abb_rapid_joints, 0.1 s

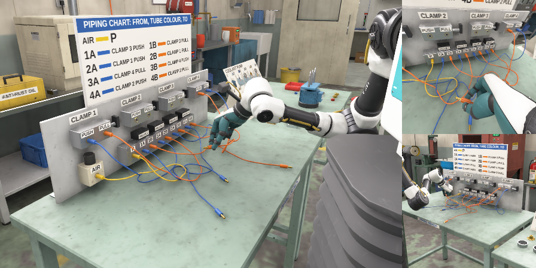R joints -10 33 124 8 -81 92, 414 -362 119, 36 33 -87, 44 -88 -16, 1, tips 15 36 124, 16 58 125, 7 45 62, -10 43 56, -22 42 51. Torso joints 389. Base. Camera 353 537 528, 10 -92 -38, -99 -11 1
MoveAbsJ [-9.8,32.8,124.4,8.2,-80.6,91.7], vmax, fine, tool0;
g_MoveTo 0.6;
Set_thumb [15.0,36.0,124.3];
Set_index [15.8,57.8,125.5];
Set_middle [6.8,45.3,62.3];
Set_ring [-10.0,43.5,55.7];
Set_little [-21.8,42.2,50.9];
Set_torso [389.4];
Set_base [0.0,0.0,0.0];

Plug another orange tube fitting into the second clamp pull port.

MoveAbsJ [-5.4,33.5,122.1,10.4,-84.3,96.0], vmax, fine, tool0;
g_MoveTo 0.0;
Set_thumb [16.9,49.7,120.0];
Set_index [18.1,43.8,120.5];
Set_middle [6.8,45.3,62.2];
Set_ring [-10.2,43.7,55.5];
Set_little [-21.4,42.2,50.9];
Set_base [0.0,0.1,0.0];
